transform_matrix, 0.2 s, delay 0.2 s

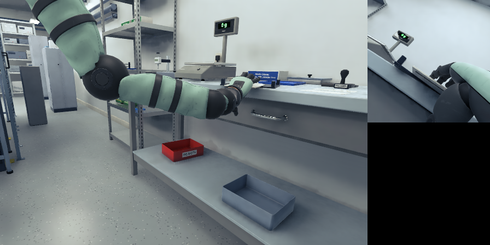R 652 -100 622, 81 28 -51, 48 17 86, 96, tips 15 -24 117, 27 111 120, 5 111 120, -17 118 115, -42 111 97. Base. Camera -15 -557 715, 63 74 -25, 77 -64 2
matrix: -0.327 0.481 0.814 0.652 0.945 0.166 0.281 -0.100 0.000 0.861 -0.509 0.622; gripper: 0.096; thumb: 0.015 -0.024 0.117; index: 0.027 0.111 0.120; middle: 0.005 0.111 0.120; ring: -0.017 0.118 0.115; little: -0.042 0.111 0.097
base: 0.000 0.000 0.000

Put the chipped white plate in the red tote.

matrix: -0.327 0.415 0.849 0.650 0.945 0.141 0.295 -0.100 0.003 0.899 -0.438 0.639; thumb: 0.015 -0.025 0.117; index: 0.028 0.117 0.117; middle: 0.005 0.118 0.118; ring: -0.017 0.119 0.115; little: -0.042 0.113 0.095
